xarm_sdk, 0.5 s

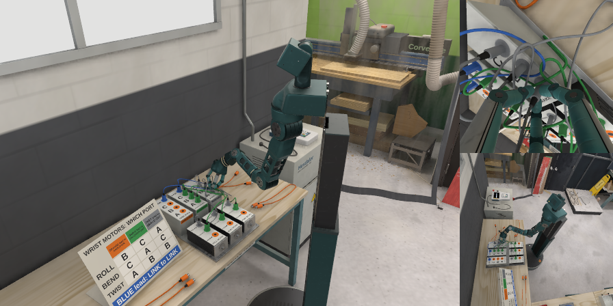R 489 -230 146, 33 30 -90, -91 34 -22, 10, tips 0 -13 151, 12 7 151, -12 7 151. Base. Camera -24 1326 1252, 22 -85 -48, -97 -24 -2
arm.set_servo_cartesian([488.5, -229.5, 146.0, -166.3, 22.4, -105.1])
arm.set_gripper_position(60)
arm.move_thumb(0.0, -12.7, 151.5)
arm.move_index(12.2, 7.0, 150.8)
arm.move_middle(-11.9, 6.9, 151.0)
base.move(0.0, 0.0, 0.0)

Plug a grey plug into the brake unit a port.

arm.set_servo_cartesian([489.1, -227.3, 147.5, -167.8, 19.4, -105.6])
arm.set_gripper_position(0)
arm.move_thumb(0.0, 0.3, 144.5)
arm.move_index(-2.9, -2.0, 141.8)
arm.move_middle(4.1, -2.1, 140.9)
base.move(0.1, 0.0, 0.0)
